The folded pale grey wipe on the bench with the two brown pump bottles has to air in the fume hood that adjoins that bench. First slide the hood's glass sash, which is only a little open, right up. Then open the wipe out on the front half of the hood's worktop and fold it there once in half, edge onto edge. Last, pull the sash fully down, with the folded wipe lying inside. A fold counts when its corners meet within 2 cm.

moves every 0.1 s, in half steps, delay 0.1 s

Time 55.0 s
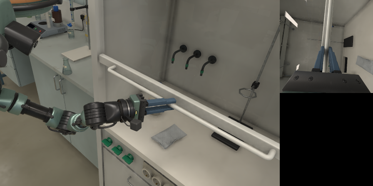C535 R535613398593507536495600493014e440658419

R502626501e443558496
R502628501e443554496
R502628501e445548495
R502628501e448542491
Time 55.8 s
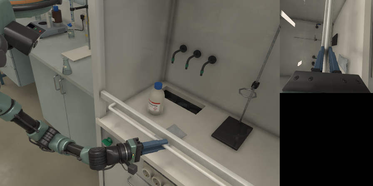C535 R535660398593507537495600494014e418678416

R502598501
R502578501
R502554501
R502542501
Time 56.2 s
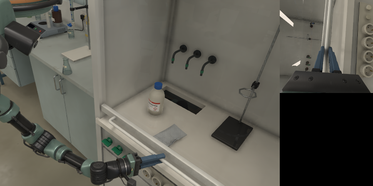C535 R535678398593507537495600493014e413681414

R502528501
hold
hold
R502518501497500503530
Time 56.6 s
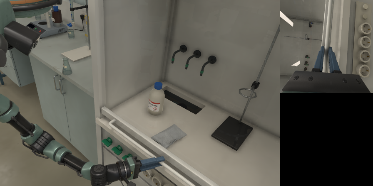C535 R535681398593508537495600493014e413681414

hold
hold
hold
hold
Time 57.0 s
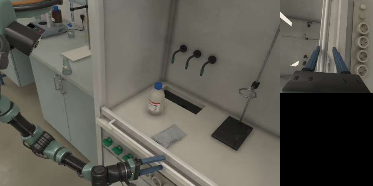C535 R536683398593509537493599492044e412681414

hold
R494500498
R485496494
R467488486
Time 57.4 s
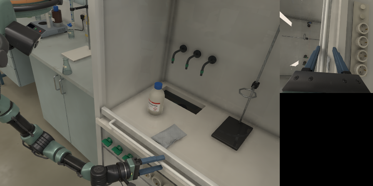C535 R535683397593509537493599492044e412681414

R447482481
R436474475
R434470475
R445474480
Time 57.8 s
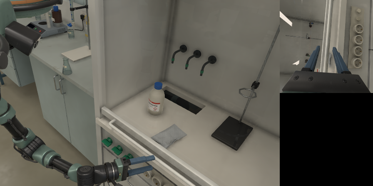C535 R523678393593510536493599492044e403685411

R463482485
R479488492
hold
hold
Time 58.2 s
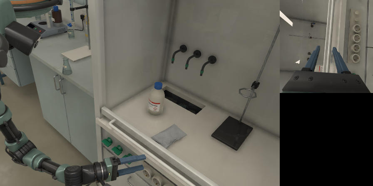C535 R516674390593510536493599492044e396687407

hold
hold
hold
hold
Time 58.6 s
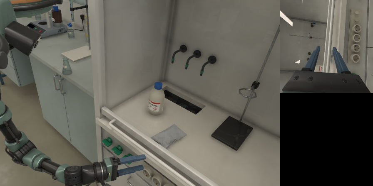C535 R516674390593509537493599492044e396687407

hold
hold
hold
hold
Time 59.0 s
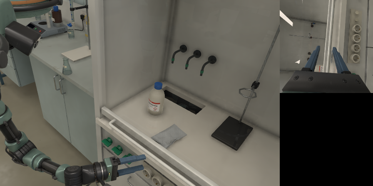C535 R516674390593509537493599492044e396687407

done
